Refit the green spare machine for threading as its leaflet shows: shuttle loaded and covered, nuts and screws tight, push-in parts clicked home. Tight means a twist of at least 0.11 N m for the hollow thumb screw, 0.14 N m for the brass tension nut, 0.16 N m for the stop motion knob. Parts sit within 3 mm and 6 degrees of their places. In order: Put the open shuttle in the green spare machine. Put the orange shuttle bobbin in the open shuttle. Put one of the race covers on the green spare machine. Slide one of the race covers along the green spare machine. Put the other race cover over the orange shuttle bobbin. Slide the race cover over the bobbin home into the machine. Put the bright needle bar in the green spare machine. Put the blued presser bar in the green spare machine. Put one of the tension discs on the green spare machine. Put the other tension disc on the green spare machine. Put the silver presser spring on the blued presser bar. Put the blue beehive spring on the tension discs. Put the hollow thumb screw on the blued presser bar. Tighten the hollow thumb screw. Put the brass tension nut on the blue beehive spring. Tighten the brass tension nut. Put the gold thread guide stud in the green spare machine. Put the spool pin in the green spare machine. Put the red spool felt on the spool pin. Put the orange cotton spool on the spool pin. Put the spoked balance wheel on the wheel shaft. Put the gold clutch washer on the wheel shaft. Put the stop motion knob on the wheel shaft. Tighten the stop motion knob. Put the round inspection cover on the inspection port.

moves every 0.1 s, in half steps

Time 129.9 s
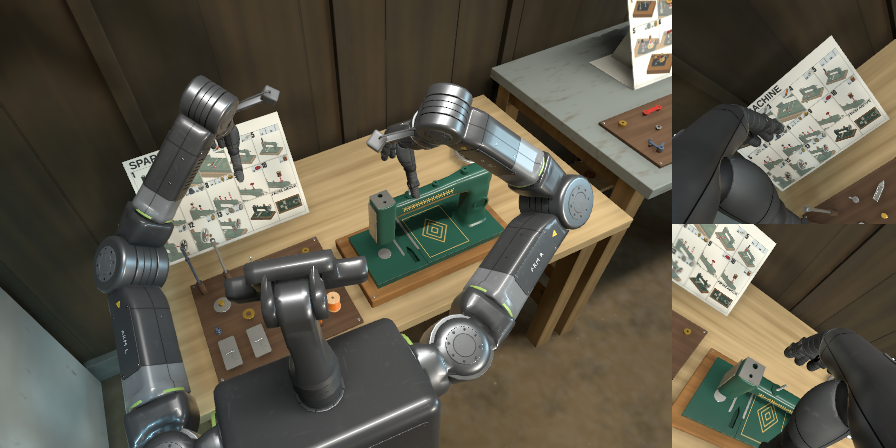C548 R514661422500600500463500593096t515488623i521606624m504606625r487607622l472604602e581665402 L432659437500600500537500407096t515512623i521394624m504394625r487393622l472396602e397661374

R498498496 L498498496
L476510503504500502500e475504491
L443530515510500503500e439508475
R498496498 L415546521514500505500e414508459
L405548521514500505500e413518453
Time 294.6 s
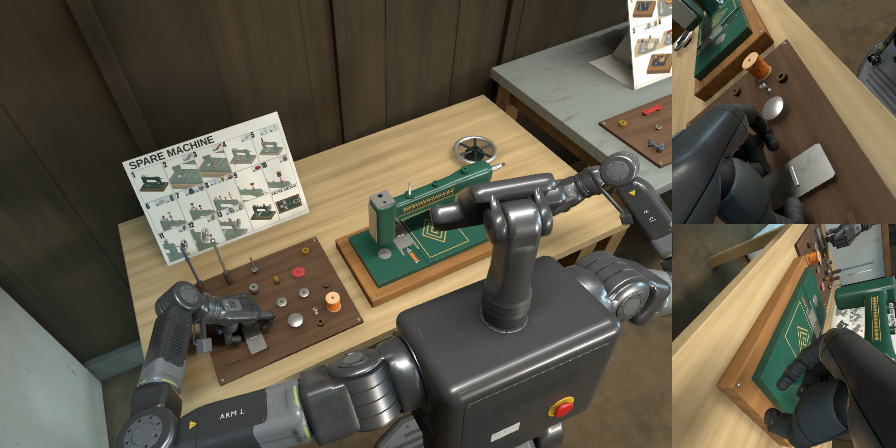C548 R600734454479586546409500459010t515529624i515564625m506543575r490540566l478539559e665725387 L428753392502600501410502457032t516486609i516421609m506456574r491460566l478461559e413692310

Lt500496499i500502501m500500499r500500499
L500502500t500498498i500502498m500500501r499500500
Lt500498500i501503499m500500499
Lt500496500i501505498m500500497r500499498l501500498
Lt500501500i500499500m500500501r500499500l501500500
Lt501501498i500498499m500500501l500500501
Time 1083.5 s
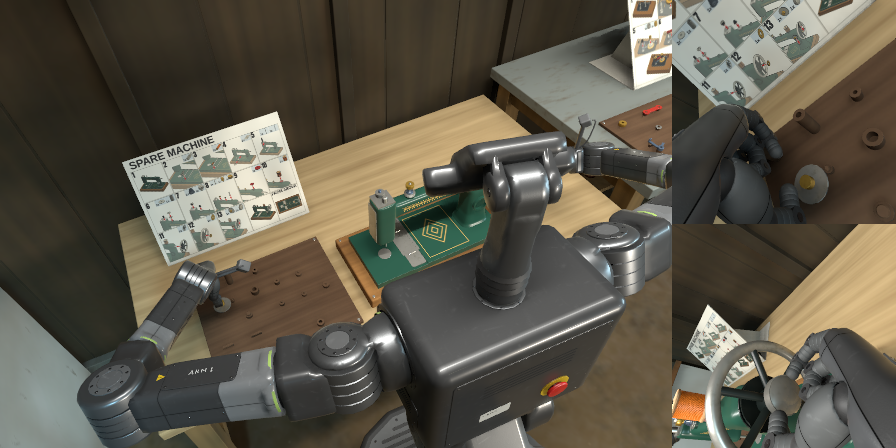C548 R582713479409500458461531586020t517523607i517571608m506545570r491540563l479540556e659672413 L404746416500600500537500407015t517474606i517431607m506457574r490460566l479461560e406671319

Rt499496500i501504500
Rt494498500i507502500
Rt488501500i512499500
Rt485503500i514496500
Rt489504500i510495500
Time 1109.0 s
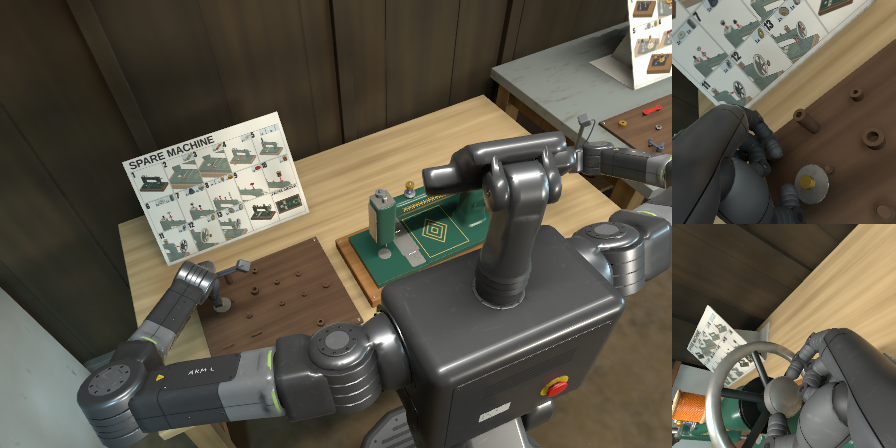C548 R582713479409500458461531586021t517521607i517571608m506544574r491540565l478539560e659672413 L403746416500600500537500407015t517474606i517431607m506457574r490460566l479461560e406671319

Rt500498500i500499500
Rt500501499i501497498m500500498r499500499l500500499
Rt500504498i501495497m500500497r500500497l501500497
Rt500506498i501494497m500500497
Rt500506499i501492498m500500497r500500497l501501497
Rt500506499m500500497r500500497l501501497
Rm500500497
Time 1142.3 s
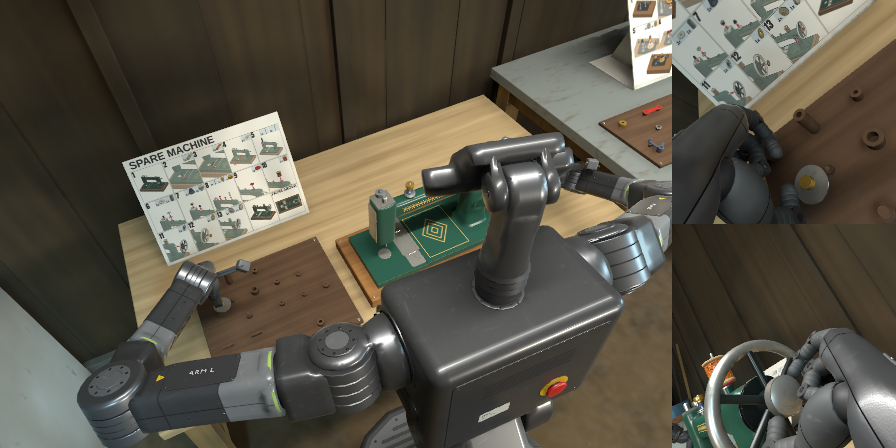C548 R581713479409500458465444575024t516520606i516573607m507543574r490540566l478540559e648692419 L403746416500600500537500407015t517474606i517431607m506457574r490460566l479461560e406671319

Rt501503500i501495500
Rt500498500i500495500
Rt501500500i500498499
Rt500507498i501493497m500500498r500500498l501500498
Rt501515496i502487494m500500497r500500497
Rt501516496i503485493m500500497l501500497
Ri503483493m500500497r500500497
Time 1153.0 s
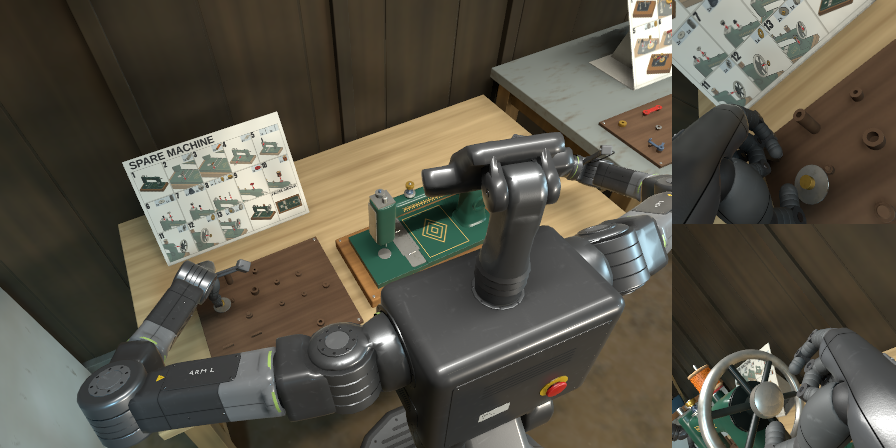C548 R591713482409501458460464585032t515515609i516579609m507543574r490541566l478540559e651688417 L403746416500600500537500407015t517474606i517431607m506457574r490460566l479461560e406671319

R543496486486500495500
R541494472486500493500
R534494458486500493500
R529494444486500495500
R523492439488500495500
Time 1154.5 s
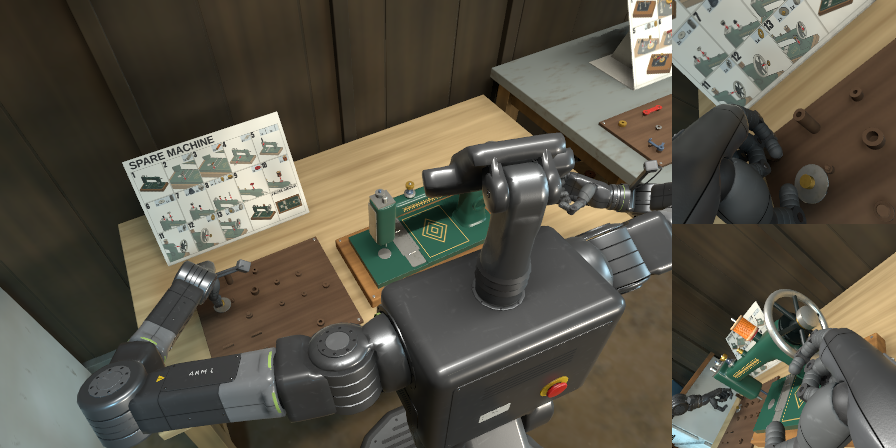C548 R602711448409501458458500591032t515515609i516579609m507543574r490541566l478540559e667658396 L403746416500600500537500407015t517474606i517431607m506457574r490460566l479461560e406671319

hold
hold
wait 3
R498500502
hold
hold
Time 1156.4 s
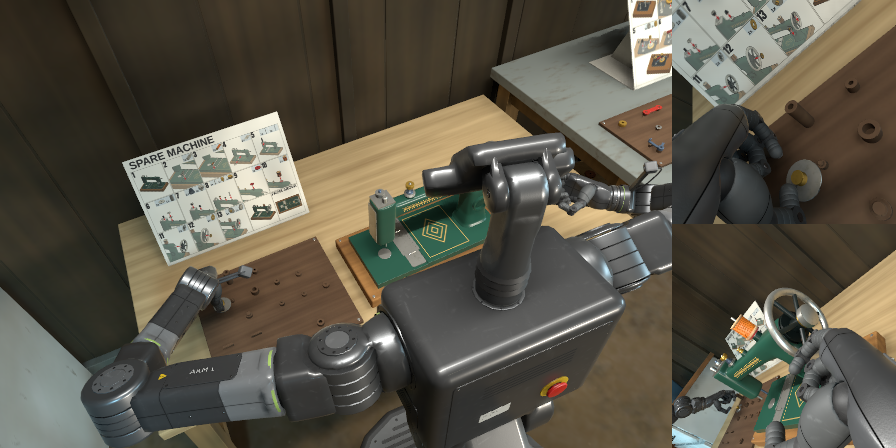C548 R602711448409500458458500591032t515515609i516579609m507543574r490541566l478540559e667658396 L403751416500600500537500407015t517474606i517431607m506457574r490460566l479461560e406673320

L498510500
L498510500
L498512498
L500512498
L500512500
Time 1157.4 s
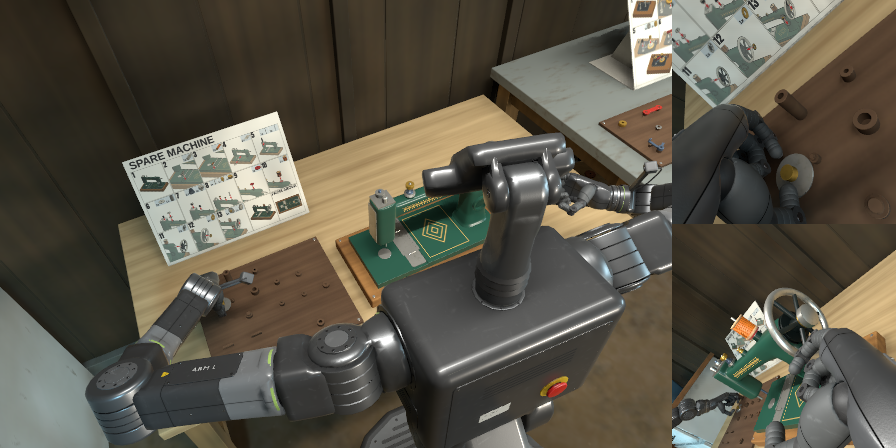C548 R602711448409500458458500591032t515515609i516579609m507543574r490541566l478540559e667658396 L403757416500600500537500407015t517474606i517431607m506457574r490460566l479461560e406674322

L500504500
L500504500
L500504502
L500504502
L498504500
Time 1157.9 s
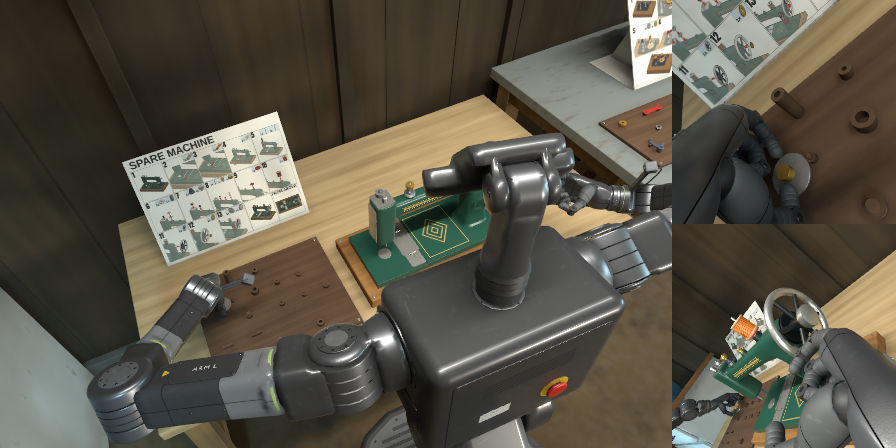C548 R602711448409500458458500591032t515515609i516579609m507543574r490541566l478540559e667658396 L403758416500600500537500407015t517474606i517431607m506457574r490460566l479461560e406675322

L498506500
L498506500
L500506500
hold
hold
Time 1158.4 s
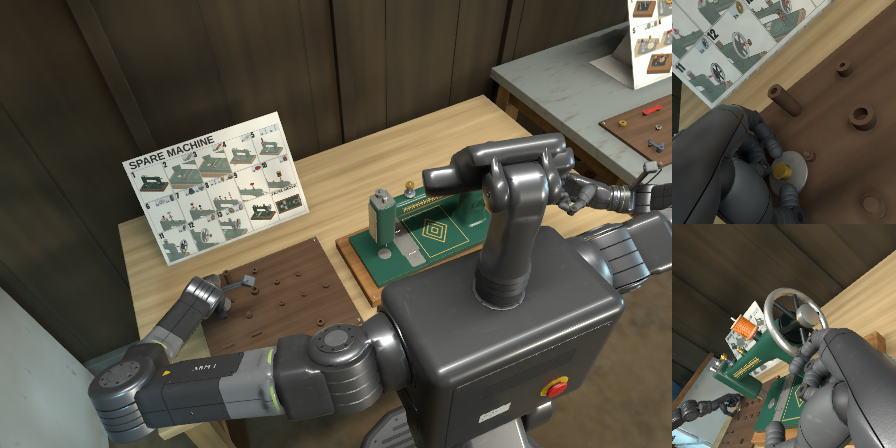C548 R602711448409500458458500591032t515515609i516579609m507543574r490541566l478540559e667658396 L403759416500600500537500407015t517474606i517431607m506457574r490460566l479461560e406676323

hold
hold
L498500502
L496502502
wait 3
L500500498
Lt500498500i500502500
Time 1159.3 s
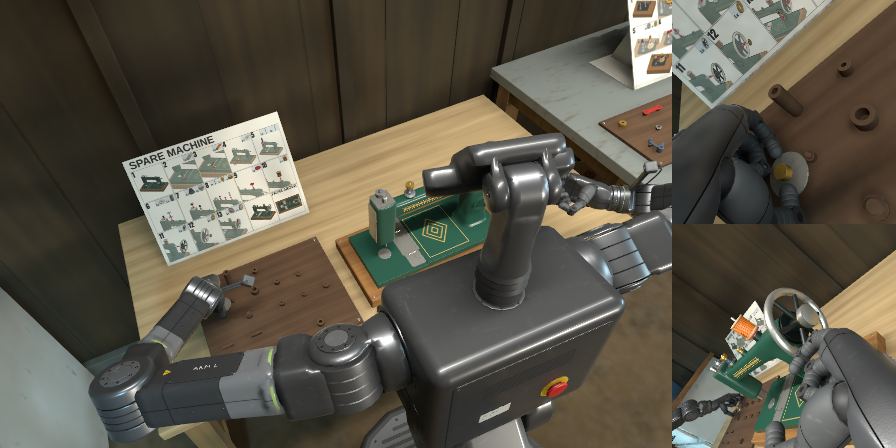C548 R602711448409500458458500591032t515515609i516579609m507543574r490541566l478540559e667658396 L403759416500600500537500407015t517474606i517431607m506457574r490460566l479461560e406676323

Lt500495500i500504500
hold
Li500504500
Li500504500
Lt500499500i500504500
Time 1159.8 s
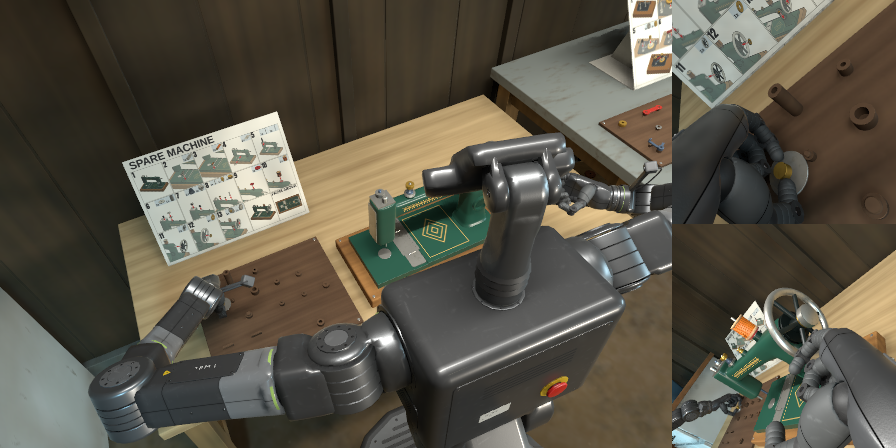C548 R602711448409500458458500591032t515515609i516579609m507543574r490541566l478540559e667658396 L403759416500600500537500407008t517470606i518436607m506457574r490460566l479461560e406676323

Lt500498500i500504500
Lt500497500i500504500
Lt500499500i500504500
Lt501502500i501504501
Lt501500500i500501500
Lt501496498i501502498m500500499r500500499l500500499
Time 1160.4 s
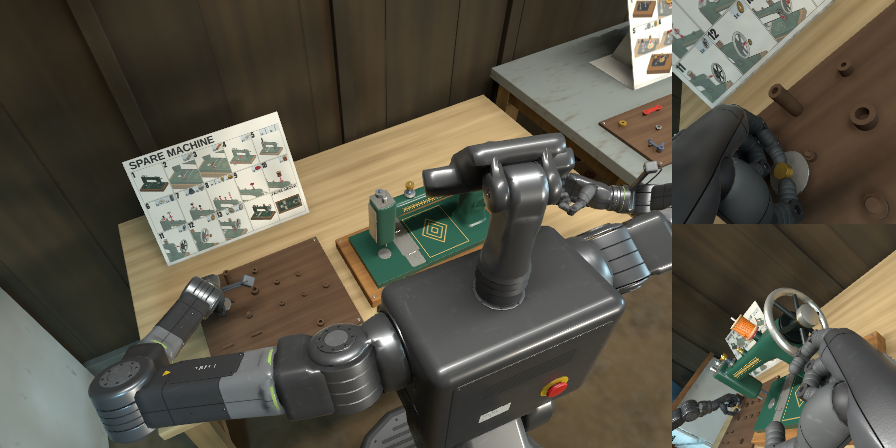C548 R602711448409500458458500591032t515515609i516579609m507543574r490541566l478540559e667658396 L403759416500600500537500407005t518470607i519442608m506457574r490460566l479461560e406676323

Lt501492497i501504497m500500497r500500497l500500497
Lt500492497i501506497l501500497
Li501507497m500500497r500500497
Lm500500497r500500497l501499497
L498496500t501493497i501507497m500500497
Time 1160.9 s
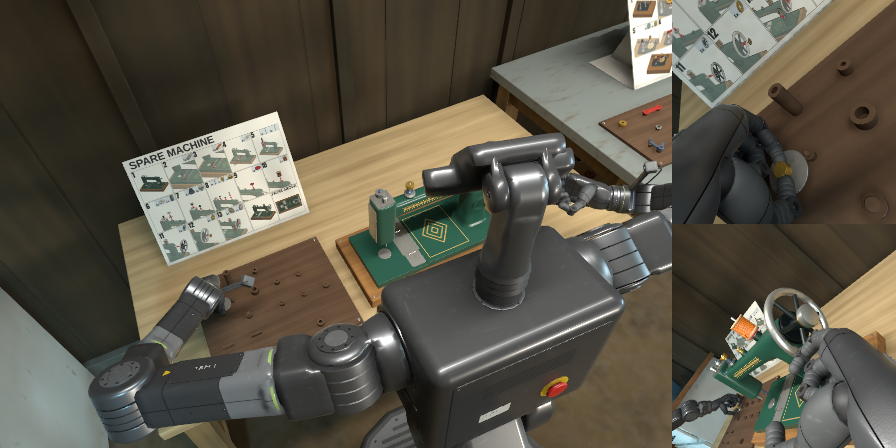C548 R602711448409500458458500591032t515515609i516579609m507543574r490541566l478540559e667658396 L403760416500600500537500407002t517466606i519442607m506457570r491460562l479461556e406676323

L498494500m500500497r500500497
L498492500m500500497r500500497l500500498
L500490500
L500486500m500500497r499499498l500500498
L500480500
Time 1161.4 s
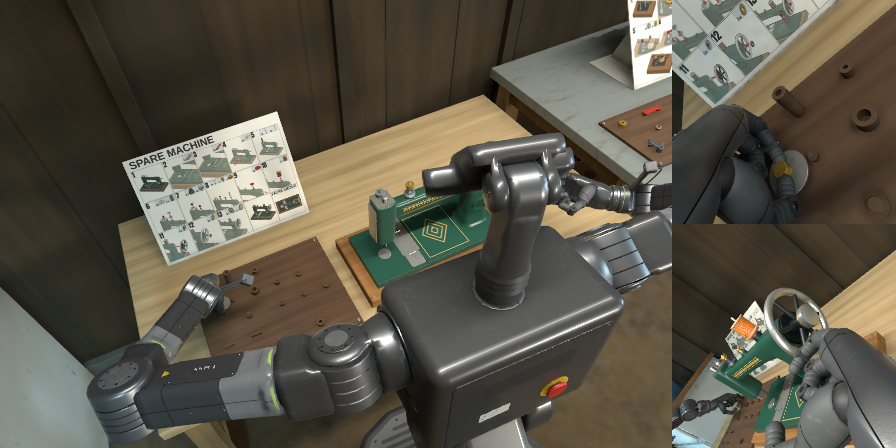C548 R602711448409500458458500591032t515515609i516579609m507543574r490541566l478540559e668658396 L403758416500600500537500407002t517466606i519442607m506457566r490460558l479460553e406675322

L500474500
L500472502m500499498r500499499l500499499
L498474502
L498476500
L498476498m500499500r500499499l500499499
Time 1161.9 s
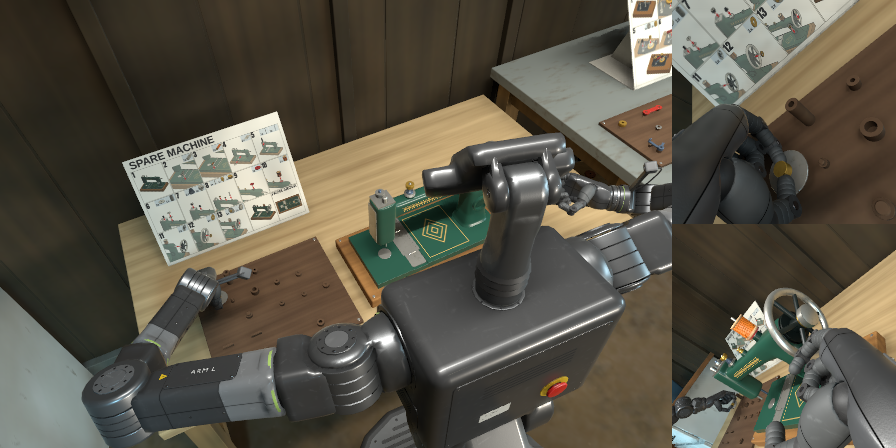C548 R602711448409500458458500591032t515515609i516579609m507543574r490541566l478540559e667658396 L403751416500600500537500407002t517466606i519442607m506456563r490458557l479459551e406673320

L500476500
L500476500
L500478500
L500484500
hold
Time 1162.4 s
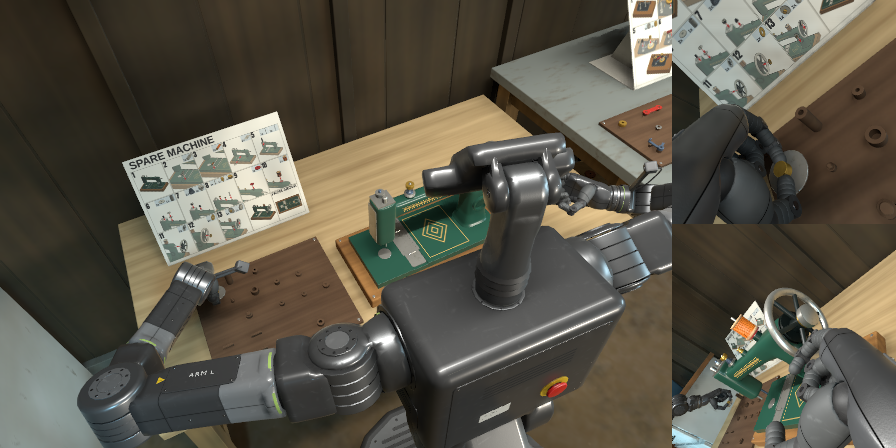C548 R602711448409500458458500591032t515515609i516579609m507543574r490541566l478540559e667658396 L403746416500600500537500407003t517466606i519442607m506455563r490458556l478458551e406671318

hold
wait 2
B499497500
B495488500
B489474500
B483461500
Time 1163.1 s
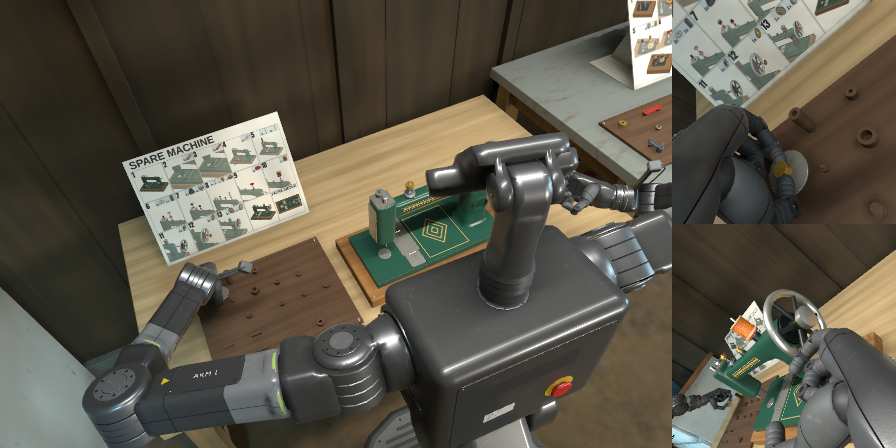C548 R604711448409501458458501591032t515515609i516579609m507543574r490541566l478540559e673658396 L405747416501600500537500407003t517466606i519442607m506455563r490458556l478458551e411671318

B479451501
B477445501
B476442501
B476443500
B478448500
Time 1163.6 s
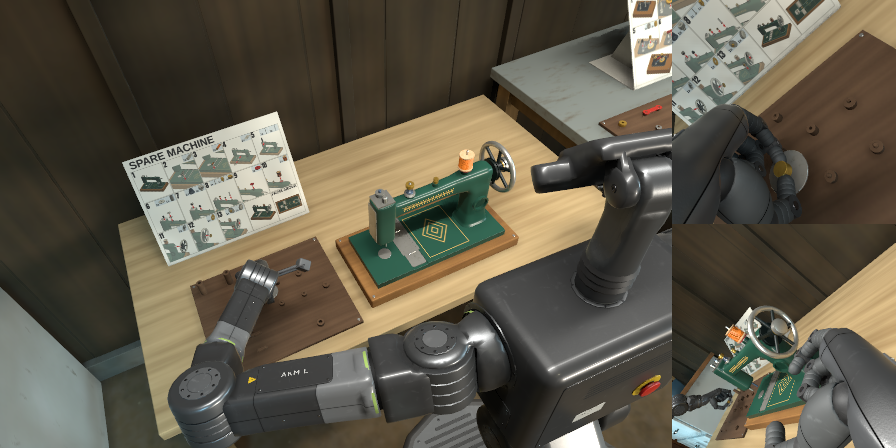C548 R634711447409500458458500591032t515515609i516579609m507543574r490541566l478540559e703658396 L435746415500600500537500407003t517466606i519442607m506455563r490458556l478458551e441671317

B482457500
B486467501
B492481501
hold
hold
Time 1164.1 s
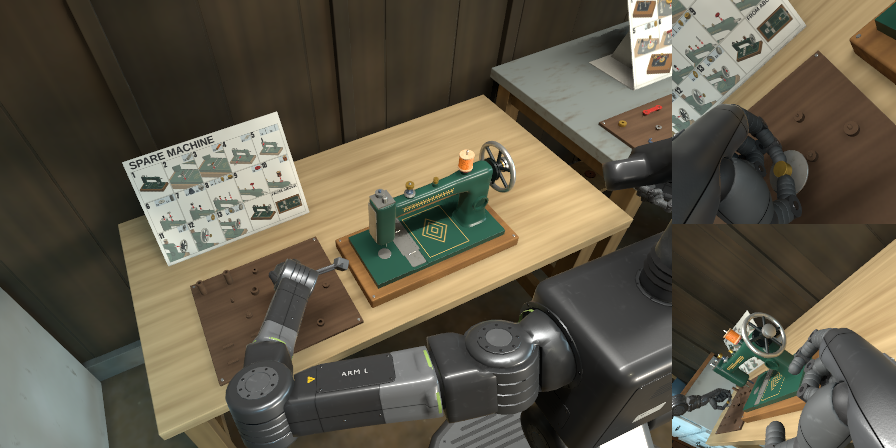C548 R654711447409500458458500591032t515515609i516579609m507543574r490541566l478540559e719658396 L454745414500600500537500407003t517466606i519442607m506455563r490458556l478458551e457671317

hold
hold
L506494502
hold
hold
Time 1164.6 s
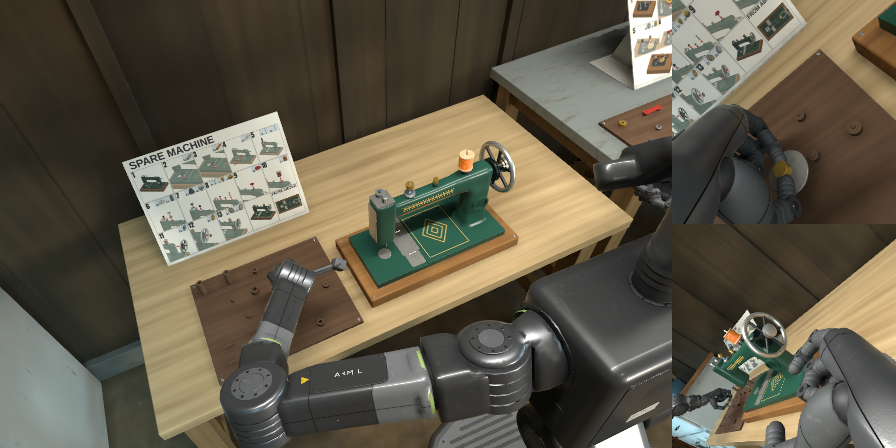C548 R653711447409500458458500591032t515515609i516579609m507543574r490541566l478540559e718658396 L454746414500600500537500407003t517466606i519442607m506455563r490458556l478458551e457671317

hold
R498498500
hold
hold
L506496500498504502500
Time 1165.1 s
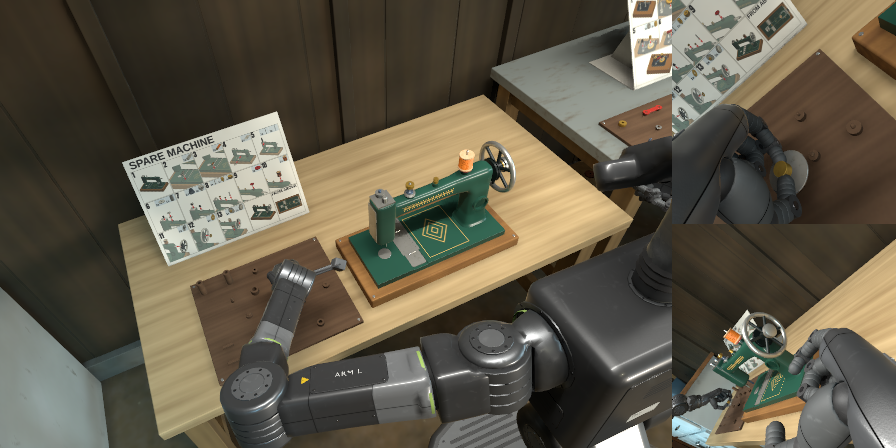C548 R653711447409500458458500591032t515515609i516579609m507543574r490541566l478540559e718658396 L453746414500600500537500407003t517466606i519442607m506455563r490458556l478458551e457671317

L514494499496508506500
L522490499497514510500
L530486498495520512500
L538482496491526515500
L544480496489530519500
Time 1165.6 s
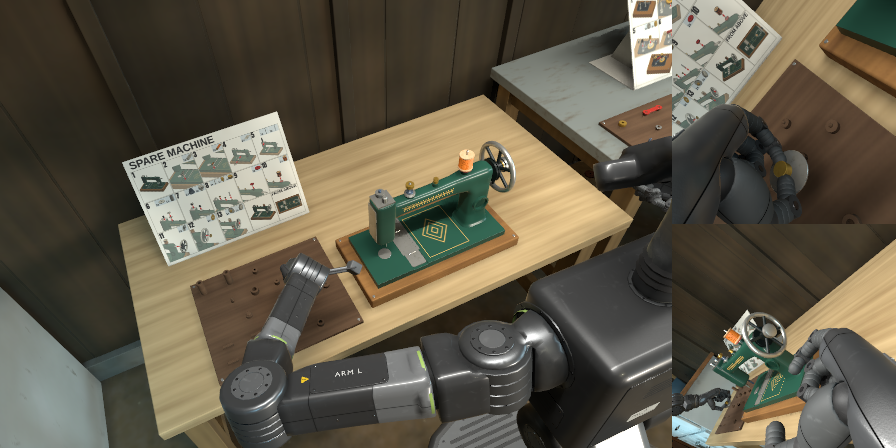C548 R653711447409500458458500591032t515515609i516579609m507543574r490541566l478540559e718658396 L461743413489599495521498402003t517466606i519442607m506455563r490458556l478458551e457671317

L548480497489534521500
L548482497491534521500
L550484495489534519500
L550486495489532519500
L552486495491532521500
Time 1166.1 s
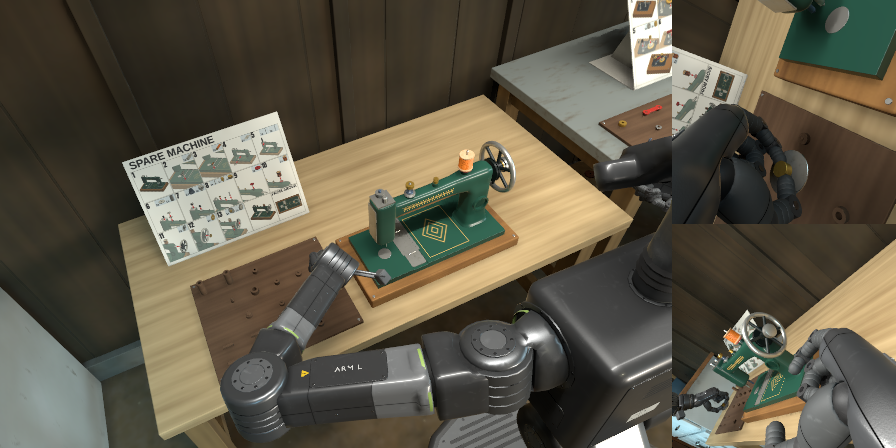C548 R653711447409500458458500591032t515515609i516579609m507543574r490541566l478540559e718658396 L473738412469595493492490401003t517466606i519442607m506455563r490458556l478458551e457671320

L552486493491530521500
L550486493493530518500
L548488495495528518500
L550488497495528516500
L552490499495526516500e500498536
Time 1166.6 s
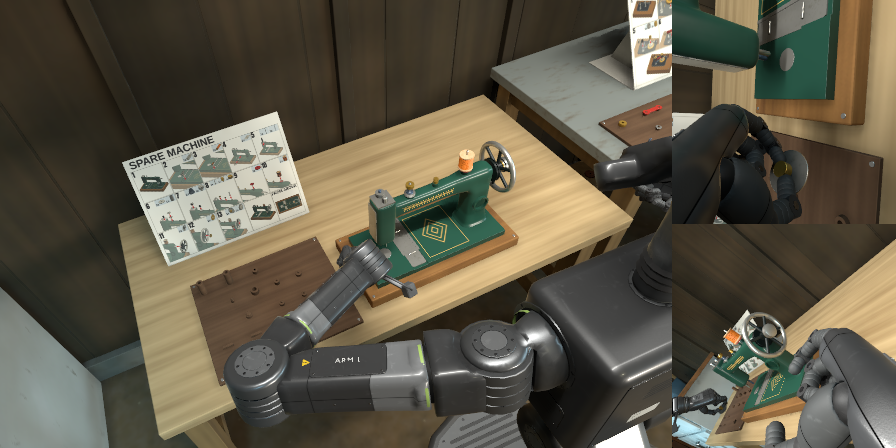C548 R653711447409500458458500591032t515515609i516579609m507543574r490541566l478540559e718658396 L486735411453588498469482407003t517466606i519442607m506455563r490458556l478458551e456671326

L552490499495526518500
L552492497495528518500
L552492499495528516500
L552492501495526516500
L550492503495526518500
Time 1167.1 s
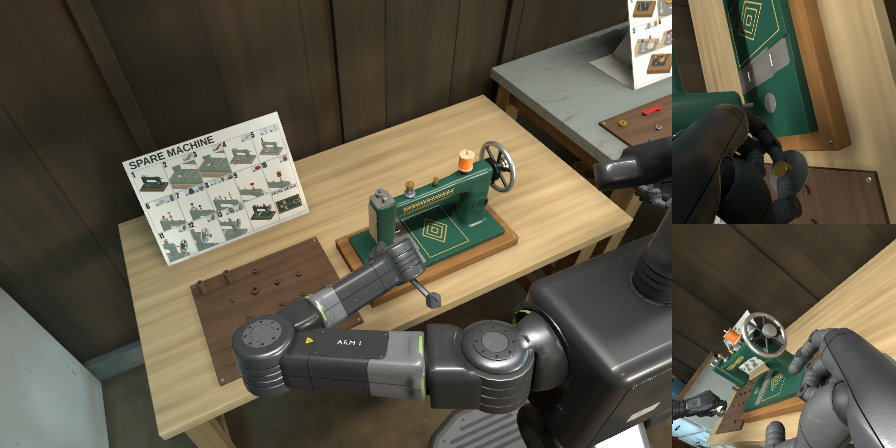C548 R653711447409500458458500591032t515515609i516579609m507543574r490541566l478540559e718658396 L500732412440579508452472417003t518466606i519442607m506455563r490458556l478458551e457672337

L550494503497526518500
L550494503499526516500
L550494505499524516500
L548494505499524516500
L548496507501524518500e521502563
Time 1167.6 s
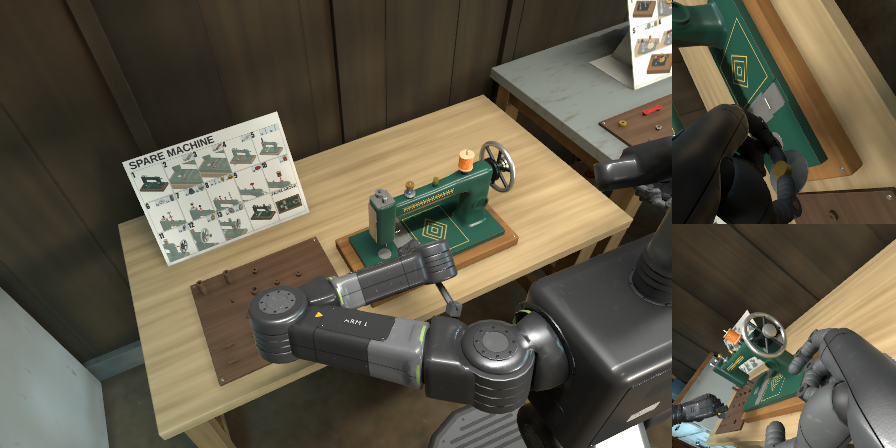C548 R653711447409500458458500591032t515515609i516579609m507543574r490541566l478540559e718658396 L513730413431569522439462430003t518466606i519442607m506455563r490458556l478458551e461674351

L548496507501524518500
L549496509501524516500
L547496509501524516500t500494498i501508496r500499499
L547496509501524516500
L545498510499524516500
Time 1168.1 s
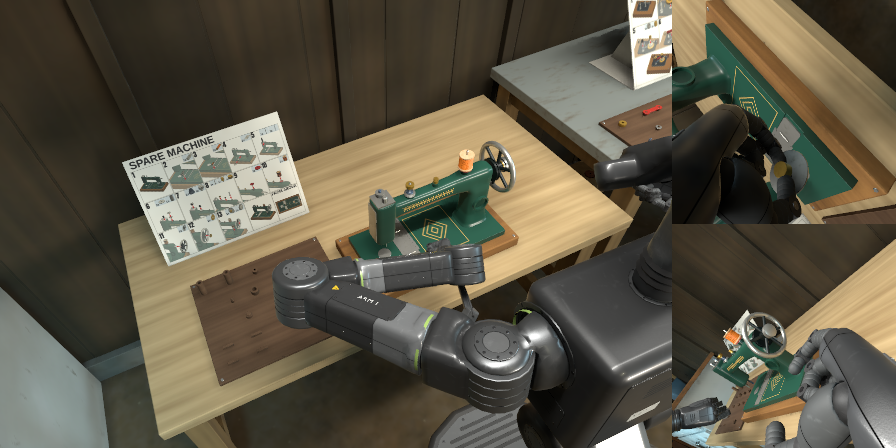C548 R653711447409500458458500591032t515515609i516579609m507543574r490541566l478540559e718658396 L524729416428559536433454442003t517466606i518442607m506455563r490457556l478458550e468675367

L545498512499524516500
L545498512503522516500
L547498513505520516500
L547498513505520516500e545498554
L545498516503520516500
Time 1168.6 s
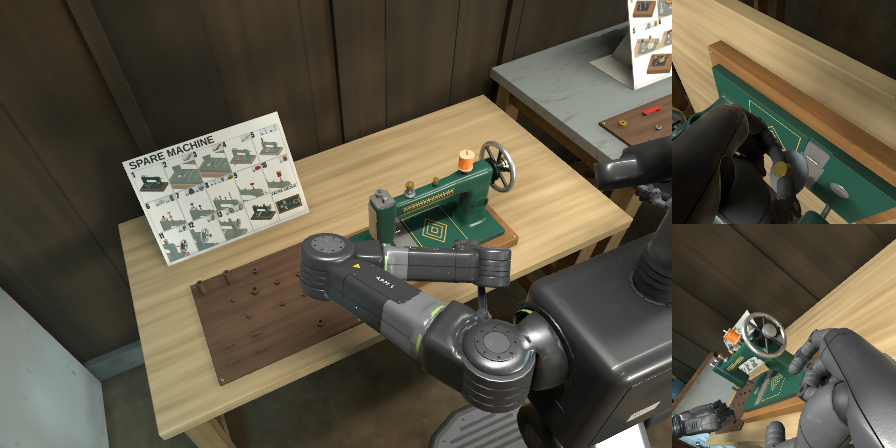C548 R653711447409500458458500591032t515515609i516579609m507543574r490541566l478540559e718658396 L538729421429546553430444456003t517467607i518442607m506455563r490457556l478458550e478676380

L543500516505520516500
L543504518505520514500
L543504518505518514500
L543502520505518514500
L541500522505520516500
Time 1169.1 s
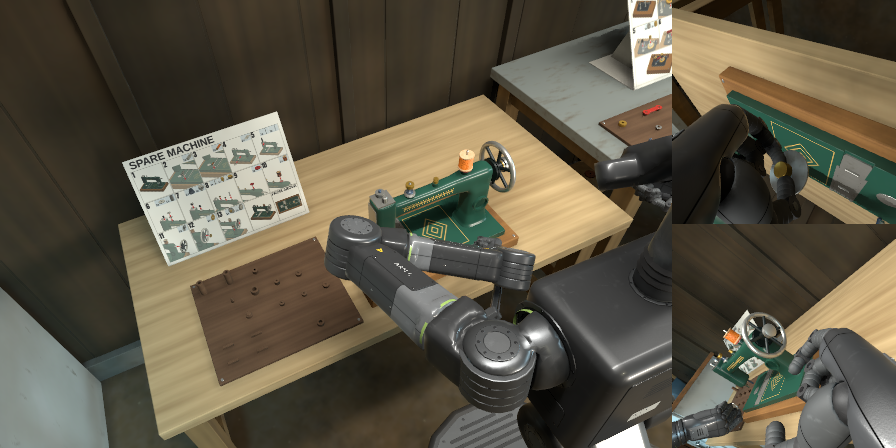C548 R653711447409500458458500591032t515515609i516579609m507543574r490541566l478540559e718658396 L550729426434535566432436465003t517467607i518442607m506455563r490457556l478458550e490677391

L539500524505520516500
L539502526505518514500e544488530
L537502526505518514500
L536500528505516514500
L534502528507516514500
